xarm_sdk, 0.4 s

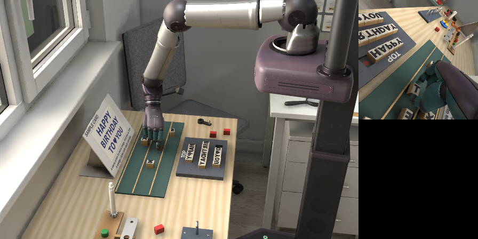R 499 -3 28, 0 0 -100, -36 93 0, 10, tips 15 29 124, 15 65 125, 6 44 65, -10 41 57, -21 40 52. Base. Camera 11 1352 986, 25 -82 -51, -96 -29 0
arm.set_servo_cartesian([498.7, -2.7, 27.7, 179.9, -0.1, -159.2])
arm.set_gripper_position(89)
arm.move_thumb(15.1, 29.3, 123.8)
arm.move_index(15.0, 65.1, 124.8)
arm.move_middle(6.5, 43.7, 64.7)
arm.move_ring(-9.7, 40.7, 57.5)
arm.move_little(-21.3, 39.8, 52.4)
base.move(0.0, 0.0, 0.0)

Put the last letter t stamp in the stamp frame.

arm.set_servo_cartesian([489.1, -5.8, 67.6, 179.9, -0.1, -159.1])
arm.set_gripper_position(0)
arm.move_thumb(16.1, 43.0, 119.9)
arm.move_index(16.7, 52.2, 121.0)
arm.move_middle(6.4, 44.2, 63.7)
arm.move_ring(-9.7, 41.6, 56.7)
arm.move_little(-21.4, 41.2, 51.1)
base.move(-0.1, 0.2, 0.0)
